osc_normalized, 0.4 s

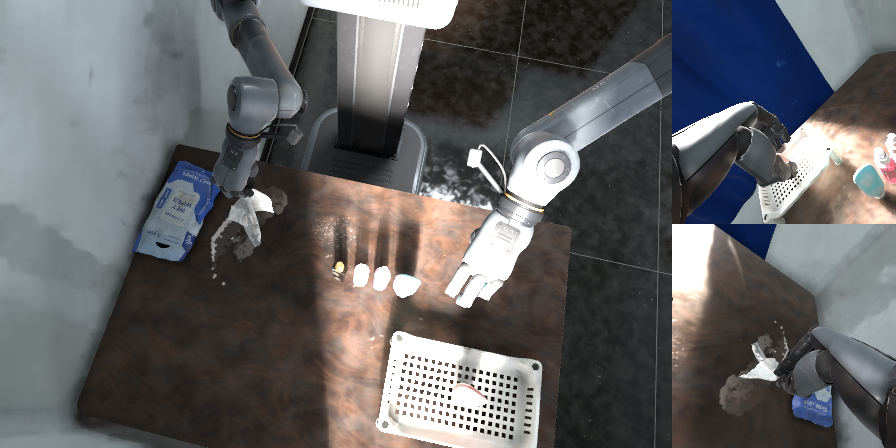R 408 -181 90, -9 1 -100, 94 -34 -9, 0, tips 14 39 124, 24 50 125, 6 49 125, -13 48 121. L 542 243 251, 26 -6 -96, -93 25 -26, 30, tips 17 -23 123, 26 -70 124, 6 -70 125, -13 -40 66. Camera 762 92 1019, -33 -8 -94, -23 97 0

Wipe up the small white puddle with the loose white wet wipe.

[0.026, -0.035, 0.326, 0.043, 0.111, -0.063, 1.00, 0.000, 0.000, 0.000, 0.000, 0.000, 0.000, 0.000, 0.000, 0.000, 0.000, 0.000, 0.000, 0.000, 0.000, 0.000, 0.000, 0.000, 0.000, 0.36, 0.000, 0.000, 0.000, 0.000, 0.000, 0.000, 0.000, 0.000, 0.000, 0.000, 0.000, 0.000]
